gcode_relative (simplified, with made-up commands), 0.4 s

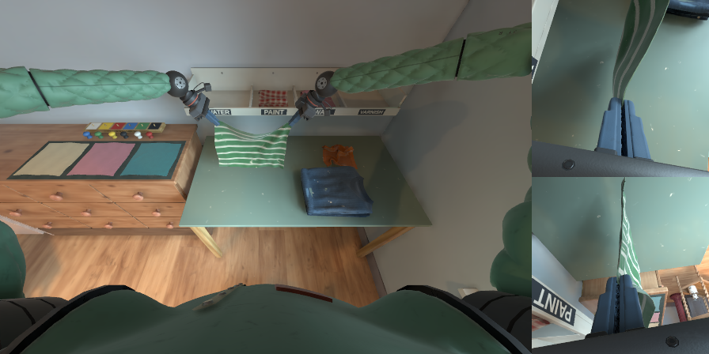R 830 -116 1132, 7 53 -85, -100 0 -8, 2. L 830 224 1133, 8 -53 -84, -100 0 -9, 2. Base. Head 0 52. Camera 142 1 1621, 61 0 -79, 0 -100 0

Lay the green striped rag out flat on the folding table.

T1 G91 G1 X7.5 Y-2.8 Z-11.8 A0.0 B0.5 C0.0 S2.8
T2 G91 G1 X8.0 Y8.8 Z-11.0 A0.2 B1.1 C0.0 S0.0
